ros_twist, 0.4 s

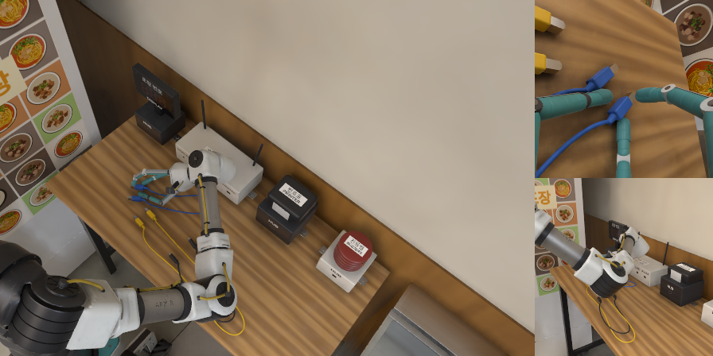R 484 10 18, -33 74 -58, 67 62 41, 29, tips 0 -21 199, 18 10 199, -19 10 199. Base. Camera -18 -569 1335, 48 18 -86, 49 -86 10

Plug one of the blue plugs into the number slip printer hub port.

twist: {linear: {x: 0.000, y: 0.000, z: 0.000}, angular: {x: 0.00, y: 0.00, z: 0.00}}
gripper: {position: 0.022}
thumb: {thumb_x: 0.000, thumb_y: 0.015, thumb_z: 0.002}
index: {index_x: 0.000, index_y: 0.000, index_z: 0.000}
middle: {middle_x: 0.011, middle_y: -0.006, middle_z: 0.004}
cmd_vel: {linear: {x: 0.000, y: 0.000}, angular: {z: 0.000}}
